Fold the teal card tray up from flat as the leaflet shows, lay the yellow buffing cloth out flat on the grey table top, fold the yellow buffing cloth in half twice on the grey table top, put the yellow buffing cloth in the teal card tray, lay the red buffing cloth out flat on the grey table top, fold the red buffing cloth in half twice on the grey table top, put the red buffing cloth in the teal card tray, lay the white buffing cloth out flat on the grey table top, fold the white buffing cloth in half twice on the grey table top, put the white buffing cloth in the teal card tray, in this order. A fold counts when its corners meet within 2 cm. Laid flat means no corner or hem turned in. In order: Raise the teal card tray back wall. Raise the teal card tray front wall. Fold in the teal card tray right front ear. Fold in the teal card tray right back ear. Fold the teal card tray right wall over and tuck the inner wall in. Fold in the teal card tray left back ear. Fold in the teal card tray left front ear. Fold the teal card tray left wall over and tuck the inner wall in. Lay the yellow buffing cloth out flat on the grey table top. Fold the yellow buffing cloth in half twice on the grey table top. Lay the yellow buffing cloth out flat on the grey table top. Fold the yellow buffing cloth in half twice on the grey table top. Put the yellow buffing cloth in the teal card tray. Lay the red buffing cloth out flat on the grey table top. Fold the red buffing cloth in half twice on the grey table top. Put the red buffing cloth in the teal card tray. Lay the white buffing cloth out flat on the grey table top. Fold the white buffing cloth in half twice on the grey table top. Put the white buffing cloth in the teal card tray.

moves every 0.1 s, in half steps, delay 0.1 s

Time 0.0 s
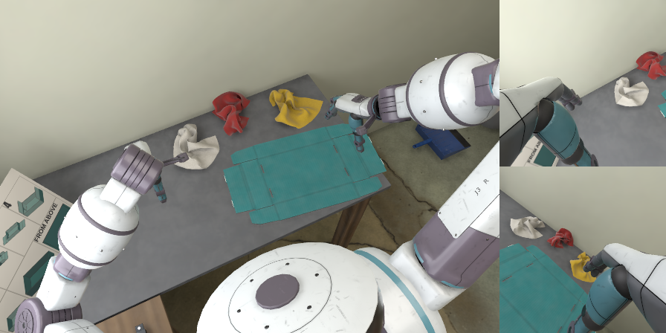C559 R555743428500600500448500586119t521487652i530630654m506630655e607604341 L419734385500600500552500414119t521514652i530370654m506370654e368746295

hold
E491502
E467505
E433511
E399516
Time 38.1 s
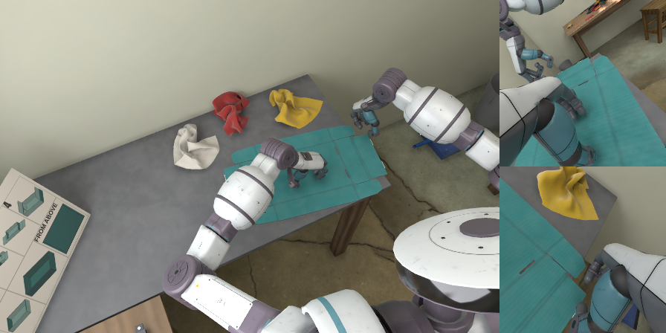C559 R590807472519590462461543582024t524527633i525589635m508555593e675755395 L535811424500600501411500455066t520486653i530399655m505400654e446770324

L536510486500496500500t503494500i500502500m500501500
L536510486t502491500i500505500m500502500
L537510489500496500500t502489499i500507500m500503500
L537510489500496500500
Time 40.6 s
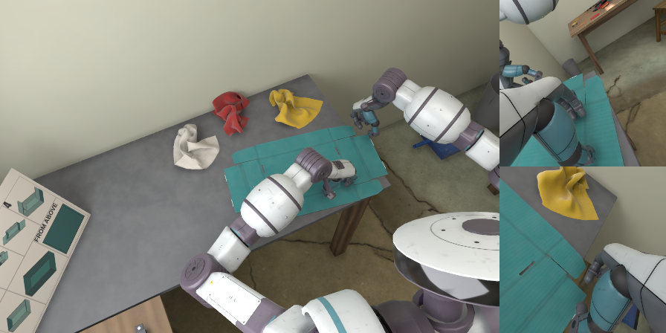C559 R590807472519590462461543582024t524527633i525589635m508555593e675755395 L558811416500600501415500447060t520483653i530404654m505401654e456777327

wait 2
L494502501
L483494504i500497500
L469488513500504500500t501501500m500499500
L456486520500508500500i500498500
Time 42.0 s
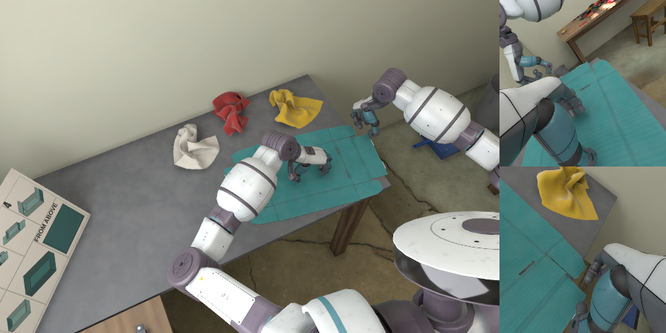C559 R590807472519590462461543582024t524527633i525589635m508555593e675755395 L535808428501600500407501464073t521489653i530395655m505395654e449768329

L457500524500510502500t500504500i500496500m500496500
L470500517500508500500t500507500i500494500m500493500
L483500508t500510500i500491500m500490500
Lt500511500i500490500m500490500
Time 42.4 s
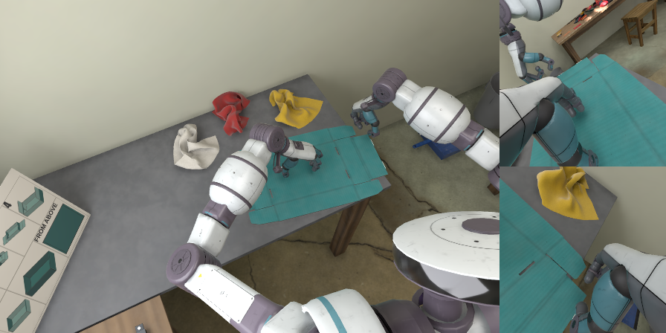C559 R590807472519590462461543582024t524527633i525589635m508555593e675755395 L527808433500600500405500470085t521495653i530389655m505389654e448766331

Lt501511500i500491500m500490500
Li500492500m501492500
Lt500504500
hold
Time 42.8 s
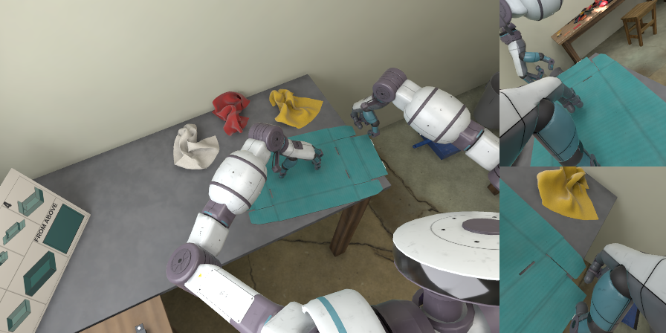C559 R590807472519590462461543582024t524527633i525589635m508555593e675755395 L527808433500600500405500470110t522507653i530376655m506377654e448766331

L502500500
L502500498
hold
hold
hold
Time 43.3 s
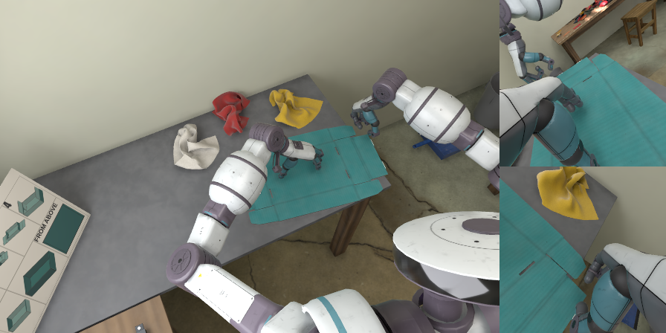C559 R590807472519590462461543582024t524527633i525589635m508555593e675755395 L527808433500600500405500470112t521508653i530376655m506376654e448766331

Lt500501500i500498499
Lt500510497i500488494m500493497
Lt498521491i500478488m500483492
Lt501529484i500473482m500473485
Lt501526480i500476482m500476484
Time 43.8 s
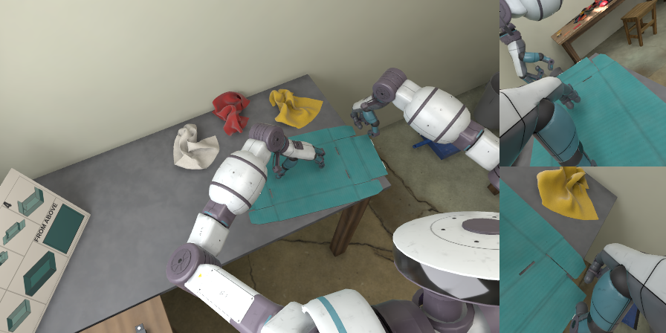C559 R590807472519590462461543582024t524527633i525589635m508555593e675755395 L527808433500600500405500470119t520524648i530359646m506363649e448766331

Lt500514487i500486488
Lt500505492m500490491
Lt500501497m500494495
Lm500497497
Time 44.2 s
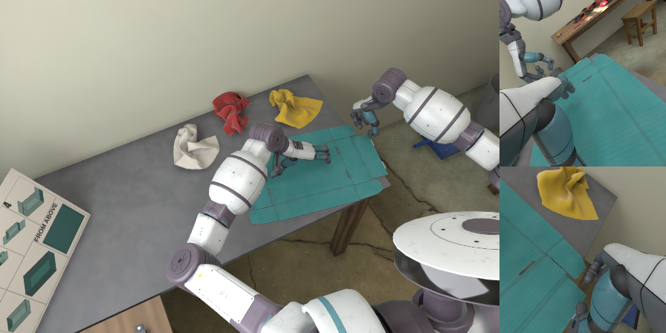C559 R590807472519590462461543582024t524527633i525589635m508555593e675755395 L527808433500600500405500470119t522544630i530340631m506340632e448766331

L500502502
L498508502
L496512502
L496512502
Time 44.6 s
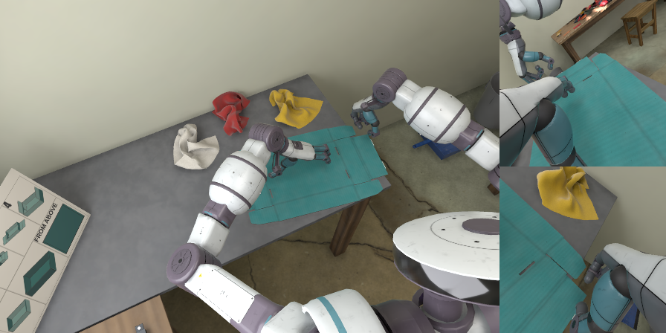C559 R590807472519590462461543582024t524527633i525589635m508555593e675755395 L527809433500600500405500470119t521544630i530340631m506340631e448766331

L496510502
L496512502
L496512502
L496512502
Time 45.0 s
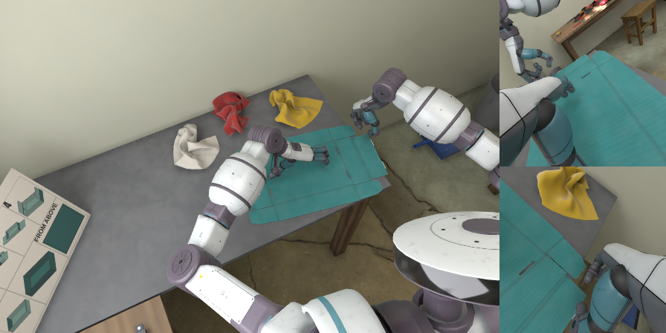C559 R590807472519590462461543582024t524527633i525589635m508555593e675755395 L526811433500600500405500470119t521544630i530340631m506340631e449767330

L498512502
L498512502
L498512502
L498512502
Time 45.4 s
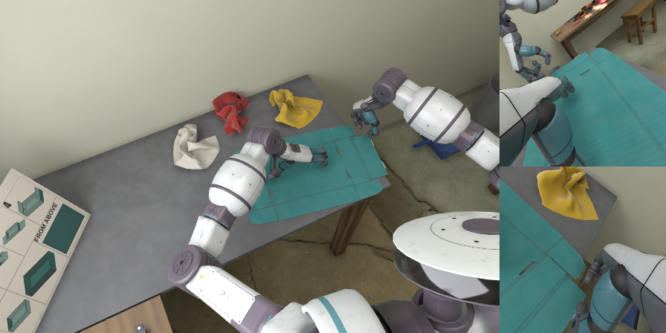C559 R590807472519590462461543582024t524527633i525589635m508555593e675755395 L525814434500600500405500470119t521544630i530340631m506340631e449768330

L498510500
L500506500
L500506500
L500506500
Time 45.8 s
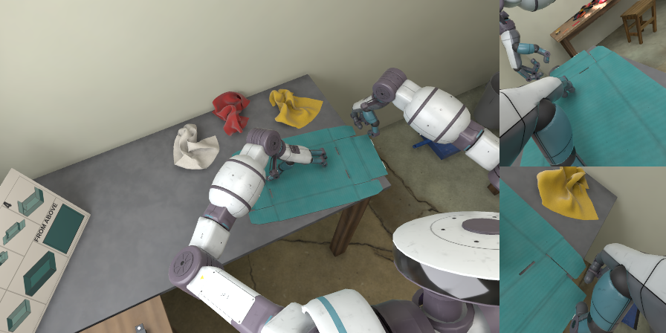C559 R590807472519590462461543582024t524527633i525589635m508555593e675755395 L525816434500600500405500470119t521544630i530340631m506340631e449768330

L500506500
L500506500
L500506500
L500506500
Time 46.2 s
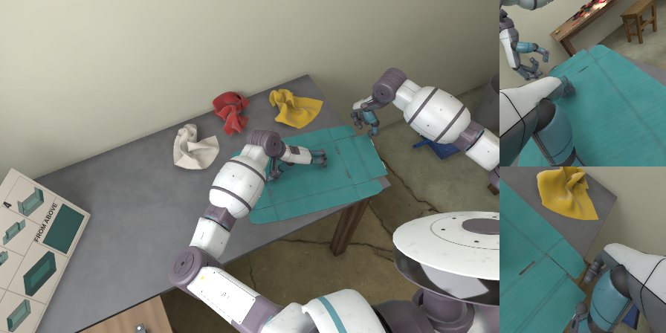C559 R590807472519590462461543582024t524527633i525589635m508555593e675755395 L525817434500600500405500470119t521544630i530340631m506340631e450769330

L500508500
L500500500t501501499
Lt501501499m499500501
hold
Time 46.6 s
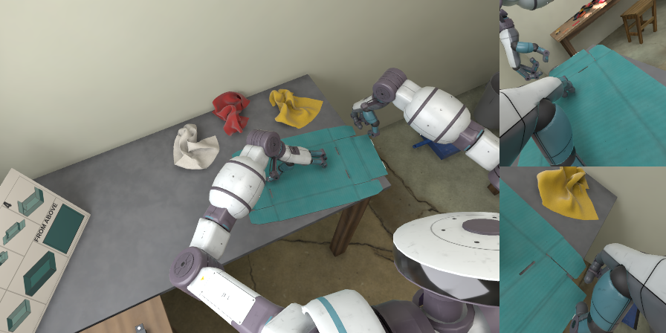C559 R590807472519590462461543582024t524527633i525589635m508555593e675755395 L525817434500600500405500470119t521544630i530340631m506340631e450769330

Lm500500501
hold
Lt501501499
L502502500
L506504499t500501500
L513504495m500501500
L519504494498498502500
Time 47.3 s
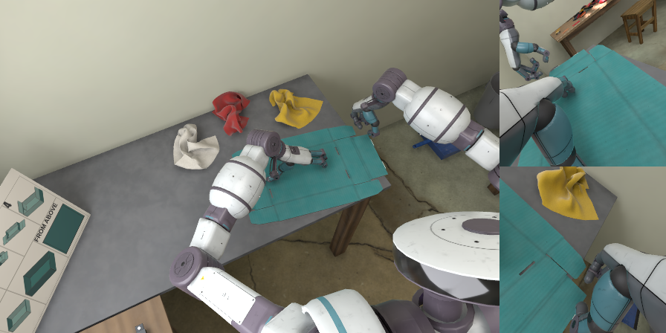C559 R590807472519590462461543582024t524527633i525589635m508555593e675755395 L525817434501600500405501470119t521545630i530340631m506339631e450769329

L525504493
L527506493500498502500t501499500
L527506493500498502500
L527504493498498502500
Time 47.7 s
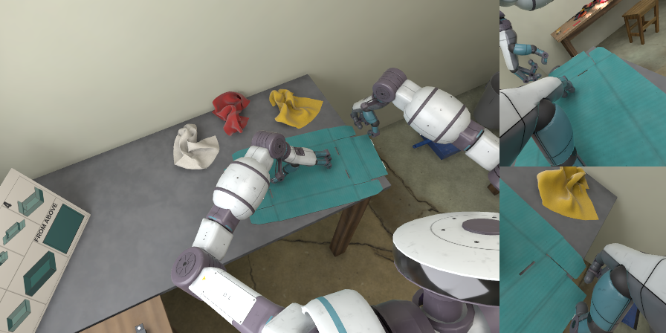C559 R590807472519590462461543582024t524527633i525589635m508555593e675755395 L530817432501600500405501468119t521545630i530340631m505340631e451770329

L527504491498498502500
L525506491500498502500m501500501
L525506491500496502500m501500502
L525506493
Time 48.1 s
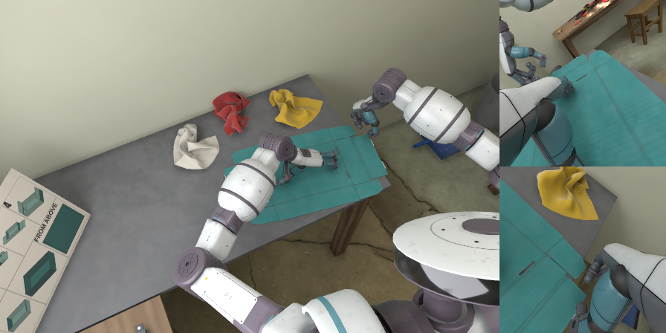C559 R590807472519590462461543582024t524527633i525589635m508555593e675755395 L536817431501600500406501466119t521545630i530340631m505339631e452772329

L525506493498498502500m501501502
L521506494
L515506493m501502501
L508506497
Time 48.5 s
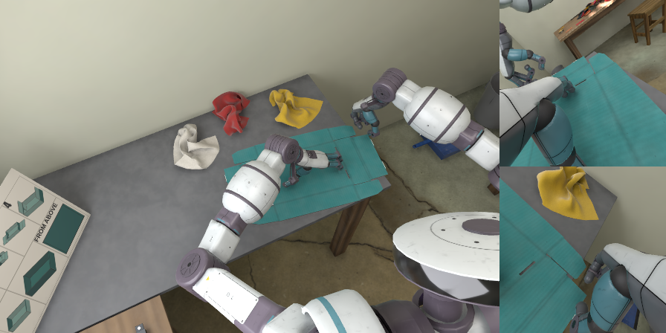C559 R590807472519590462461543582024t524527633i525589635m508555593e675755395 L539817430501600500407501465119t521545630i530340631m506339632e453773330

hold
L502506498
hold
L498498500500500500500
L488490497498500502500
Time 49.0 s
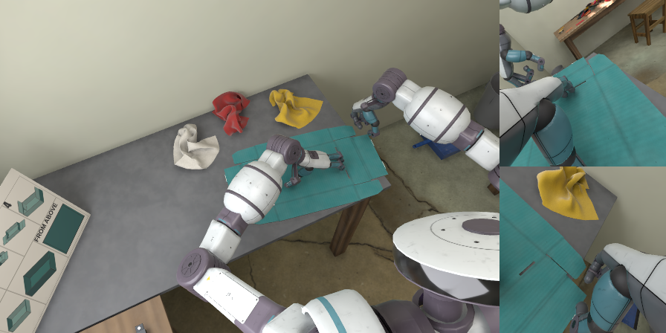C559 R590807472519590462461543582024t524527633i525589635m508555593e675755395 L540817429501600500407501464119t521545630i530340631m506340631e454773330

L475482493t501499500
L452480493500502502500m500499500
L433484491500504500500t500501499m499499499
L423490490500504500500
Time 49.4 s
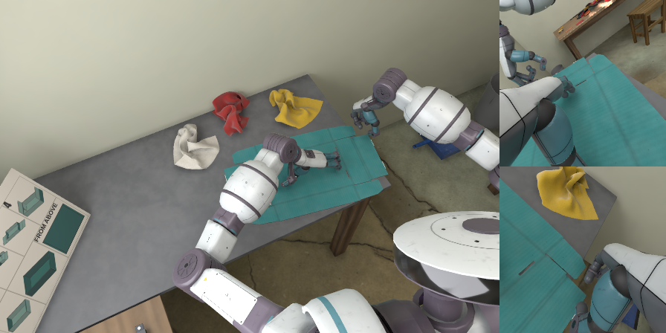C559 R590807472519590462461543582024t524527633i525589635m508555593e675755395 L533814428500600500406500465119t521543631i530340631m506340632e449770327

L419496490500504500500
L418498492498504500500
L418496495498504500500
L418498493498504500500
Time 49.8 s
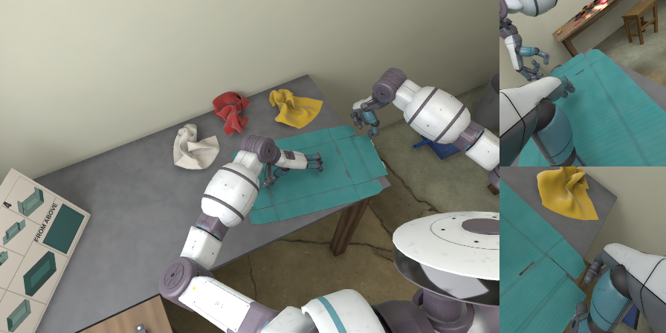C559 R590807472519590462461543582024t524527633i525589635m508555593e675755395 L518812426500600500405501468119t521544630i530340631m506340631e443768322

L418496494500506500500e470478477
L416498491
L421498490500504502500
L427504488498504500500
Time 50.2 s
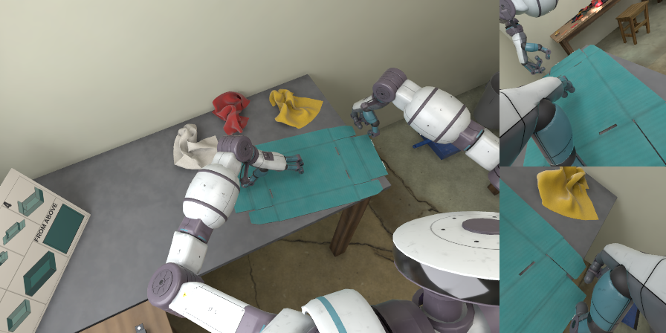C559 R590807472519590462461543582024t524527633i525589635m508555593e675755395 L501812425501600500404501471119t521544630i530340631m505340631e437764316

L436506493
L458514494
L480516496500502502500
L494510497
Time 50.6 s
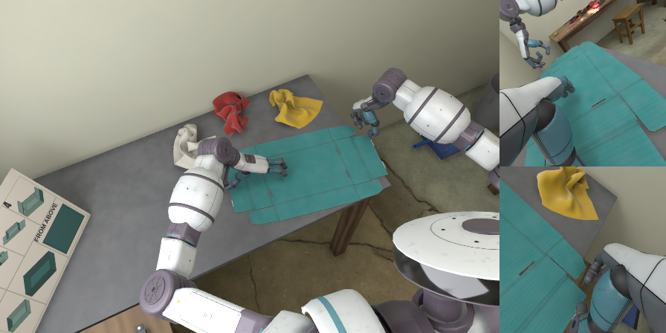C559 R590807472519590462461543582024t524527633i525589635m508555593e675755395 L488813423501600500404501473119t521544630i530340631m505340631e434762312

hold
hold
hold
L500502500
L500504502
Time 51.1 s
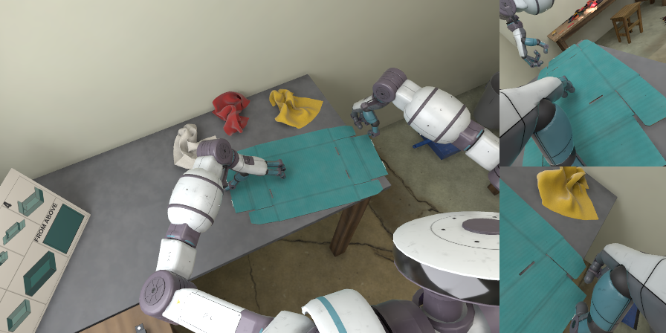C559 R590807472519590462461543582024t524527633i525589635m508555593e675755395 L487814423500600500403500474119t521544630i530340631m505340631e434763312

L500508502
L498508500500498498500
L498508500
L498506500
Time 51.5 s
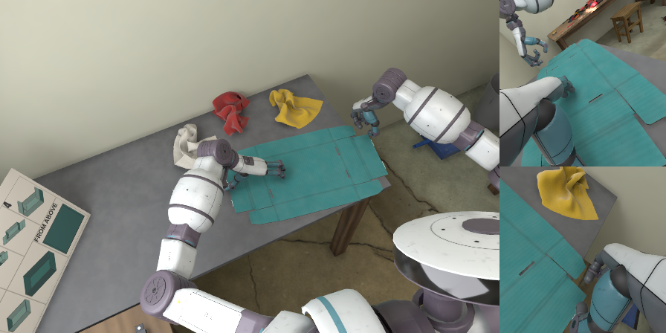C559 R590807472519590462461543582024t524527633i525589635m508555593e675755395 L487816423501600500404501473119t521544630i530340631m505340631e434763312

L500506500
L500508500
L500508500
L500506500
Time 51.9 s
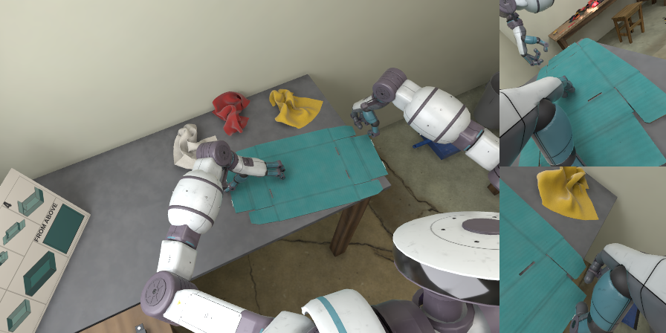C559 R590807472519590462461543582024t524527633i525589635m508555593e675755395 L487817423501600500404501473119t521544630i530340631m506340631e435764312

L500500500
hold
hold
hold
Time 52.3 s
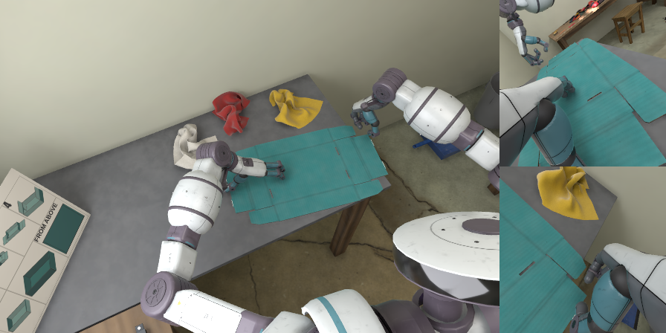C559 R590807472519590462461543582024t524527633i525589635m508555593e675755395 L487817423502600500404502473119t521544630i530340631m505339631e435764312

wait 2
L504500500m501501501
L508502501
L516504502
L522504502
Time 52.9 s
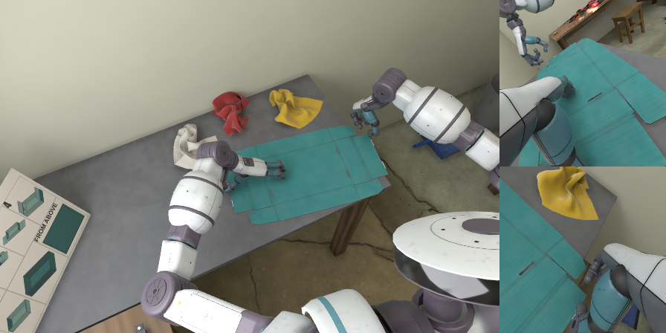C559 R590807472519590462461543582024t524527633i525589635m508555593e675755395 L488817423502600500404502473119t521544630i530340631m506340631e435764312

L526504503
L528504503
L528504503
L528504503t501499501
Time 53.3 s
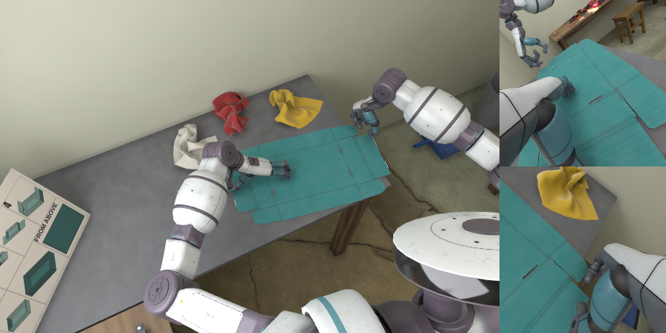C559 R590807472519590462461543582024t524527633i525589635m508555593e675755395 L493817424502600500404502473119t521545629i530340631m506340631e437765314

L528504501m499500501
L528504501
L528504503
L530506503m500501500
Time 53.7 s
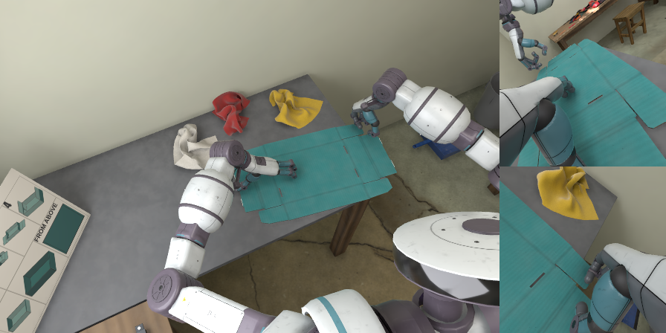C559 R590807472519590462461543582024t524527633i525589635m508555593e675755395 L498817424502600500404502473119t522545630i530340631m505339632e438766315

L528504503
L528504503
L528504503
L528504501
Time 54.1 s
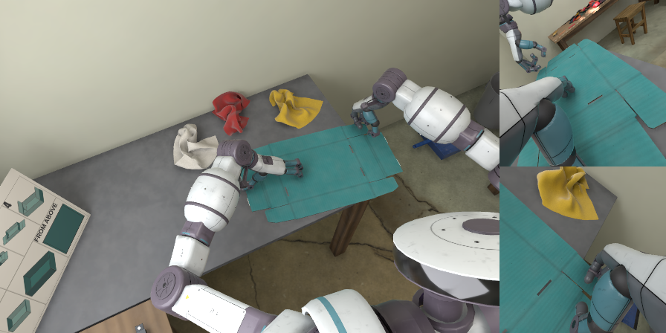C559 R590807472519590462461543582024t524527633i525589635m508555593e675755395 L504817425502600500404502473119t522545629i530340631m505339631e440768316

L528504501t500498501m501501501
L528504503
L528504503
L528504503t500498501
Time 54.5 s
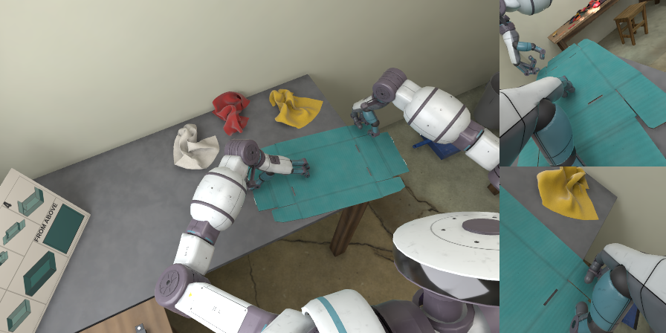C559 R590807472519590462461543582024t524527633i525589635m508555593e675755395 L509817425502600500404502473119t522545630i530340631m506339631e442769318

L528504503m500502501
L528504503
L530504503m500502502
L530504503
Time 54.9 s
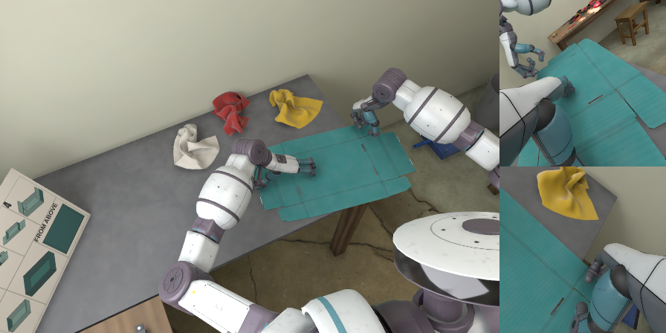C559 R590807472519590462461543582024t524527633i525589635m508555593e675755395 L515817426501600500404501473119t521545630i530340631m506339631e444770320

L526504501m500503502
L520506500t500499501
L512506501
hold
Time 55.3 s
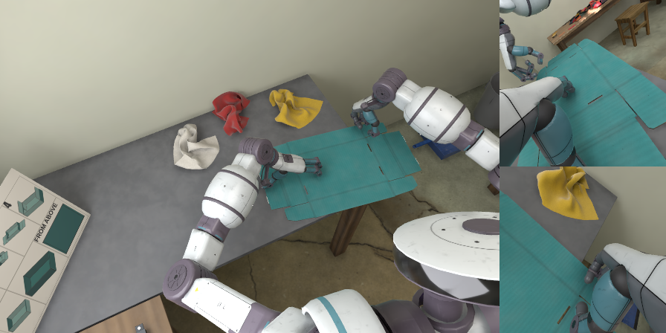C559 R590807472519590462461543582024t524527633i525589635m508555593e675755395 L520817426502600500404502473119t521545630i530340631m506339631e446771322

hold
hold
R497502508500502500500 L500494500
R494504517500506500500 L504482500t500496502i500502502m500503502
R489504525500510500500 L516472506t500498502i500502501m501500500
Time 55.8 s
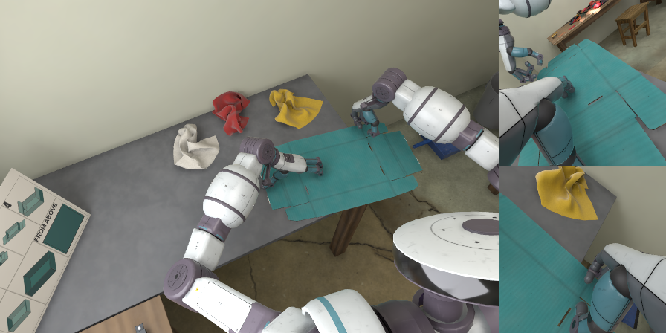C559 R590807473518590461462543582024t524527633i525589635m508555593e675755395 L521816426502600500404502473119t521544630i530340631m506341633e446771322

R487504529500512500500 L531470509t500495504i500505503m500501501
R489506533500512500500 L545476513t500498501i500502501m500500501
R488508535500512500500 L555484516t500496504i500504504m500504504
R491510533502514500500 L558490518500500502500t500496505i500506507m500507507
